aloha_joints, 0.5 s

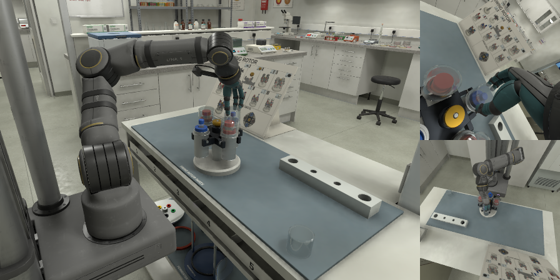R joints -81 50 -114 109 78 78 -66, 466 65 182, 0 -1 -100, 91 41 0, 43, tips 13 9 105, 18 66 105, 3 65 105. Torso joints 501. Base. Camera -66 -589 462, 51 75 -42, 83 -56 1
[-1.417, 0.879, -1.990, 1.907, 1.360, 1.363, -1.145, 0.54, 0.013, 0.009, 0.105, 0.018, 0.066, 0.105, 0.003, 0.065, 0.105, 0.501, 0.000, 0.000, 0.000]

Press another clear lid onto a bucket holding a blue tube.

[-1.421, 0.886, -1.965, 1.942, 1.378, 1.333, -1.169, 0.35, 0.014, 0.030, 0.101, 0.018, 0.052, 0.103, 0.003, 0.057, 0.104, 0.501, 0.000, 0.000, 0.000]
